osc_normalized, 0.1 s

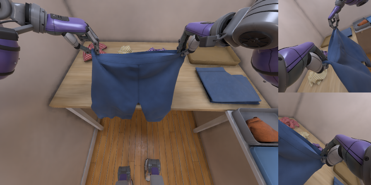R 478 -163 1083, 25 5 -97, 95 19 26, 0, tips 16 41 123, 24 53 125, 5 51 124, -10 43 56. L 481 172 1082, 12 -23 -97, -45 86 -26, 0, tips 17 -44 122, 24 -57 125, 6 -54 124, -10 -43 56. Base. Head 0 57. Camera 152 0 1313, 54 0 -84, 0 -100 0

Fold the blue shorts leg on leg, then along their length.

[0.003, 0.002, 0.000, 0.000, 0.000, 0.000, 1.00, 0.000, 0.000, 0.000, 0.000, 0.000, 0.000, 0.000, 0.000, 0.000, 0.000, 0.000, 0.000, 0.000, 0.000, 0.000, 0.000, 0.000, 0.000, 1.00, 0.000, 0.000, 0.000, 0.000, 0.000, 0.000, 0.000, 0.000, 0.000, 0.000, 0.000, 0.000, -0.184, 0.002, -0.001, 0.000, 0.000]
